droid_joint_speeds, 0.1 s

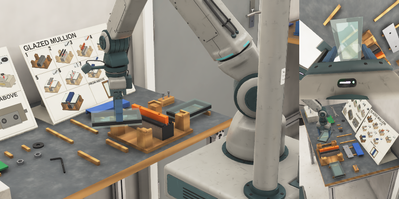R joints -39 31 -35 116 27 41 -68, 502 88 972, 0 0 -100, 83 -56 0, 80. Torso joints 580. Base. Camera -609 947 1558, 70 -62 -36, -67 -74 -3

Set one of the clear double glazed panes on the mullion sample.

[0.03, 0.02, -0.29, 0.12, 0.24, -0.01, 0.89, 0.37, 0.000, 0.000, 0.000, 0.00]
